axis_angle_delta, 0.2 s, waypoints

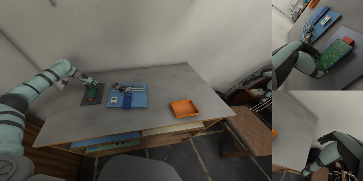R 460 -428 218, 0 0 -100, 100 0 0, 81, tips 13 -10 103, 18 89 104, 3 90 105. L 536 396 37, 0 0 -100, -24 97 0, 40, tips 13 -13 104, 18 -66 105, 3 -66 105. Base. Head 8 41. Camera 145 12 509, 65 11 -75, 15 -99 -2

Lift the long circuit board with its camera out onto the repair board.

right position: 0.0 0.0 0.0
left position: 0.0 0.0 -0.2; rotation: 0.74 0.61 0.29 0.1; gripper: 3.7; thumb: 0.0 -0.4 0.0; index: 0.0 0.2 0.0; middle: 0.0 0.0 0.0
base: 0.0 0.0 0.0
